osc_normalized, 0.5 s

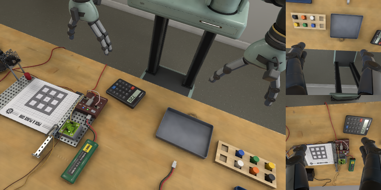R 601 -208 221, 0 0 -100, 0 100 0, 126, tips 0 -75 146, 12 74 147, -12 74 147. L 606 285 264, 0 0 -100, 0 -100 0, 126, tips 0 75 145, 12 -74 147, -12 -74 147. Camera 1008 139 605, -59 -18 -79, -41 91 9

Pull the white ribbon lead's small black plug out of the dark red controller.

[0.192, 0.134, -0.153, 0.030, -0.005, 0.203, -0.66, 0.000, 0.085, -0.003, 0.000, -0.087, -0.003, 0.000, -0.087, -0.003, 0.000, 0.000, 0.000, 0.000, 0.000, 0.000, -1.00, 0.000, 0.000, 0.000, 0.000, 0.000, 0.000, 0.000, 0.000, 0.000]
